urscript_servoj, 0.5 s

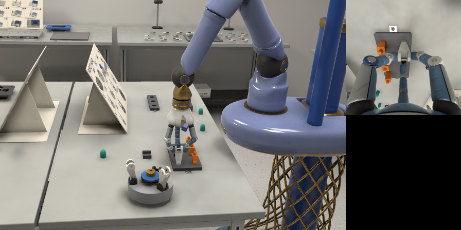R joints -35 32 -17 127 22 24 29, 401 121 887, 0 0 -100, 87 -50 0, 28, tips 0 -22 146, 19 13 146, -18 10 146. Torso joints 590. Base. Camera 621 1336 1526, -15 -91 -39, -99 14 4
servoj([-0.6093, 0.5521, -0.3047, 2.2133, 0.3884, 0.4227, 0.5137])
rq_move(205)
set_thumb([0.000, -0.022, 0.146])
set_index([0.019, 0.013, 0.146])
set_middle([-0.018, 0.010, 0.146])
set_torso([0.590])
set_base([0.000, 0.000, 0.0000])

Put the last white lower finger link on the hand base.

servoj([-0.6343, 0.5142, -0.3333, 2.2149, 0.3658, 0.4605, 0.5384])
rq_move(247)
set_thumb([0.000, -0.014, 0.143])
set_index([0.009, 0.004, 0.141])
set_middle([-0.009, 0.005, 0.142])
